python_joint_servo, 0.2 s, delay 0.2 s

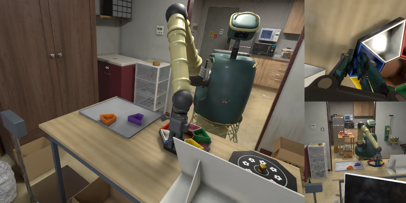R joints 144 18 12 108 -33 -43 -48, 715 -247 54, 0 0 -100, -96 29 0, 22. Torso joints 530. Camera 1409 -195 565, -88 -23 -40, -29 95 9
arm.servo_j([2.512, 0.316, 0.213, 1.887, -0.578, -0.746, -0.833])
arm.gripper.move(0.022)
torso.move(0.530)

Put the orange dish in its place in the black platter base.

arm.servo_j([2.529, 0.320, 0.215, 1.887, -0.574, -0.763, -0.837])
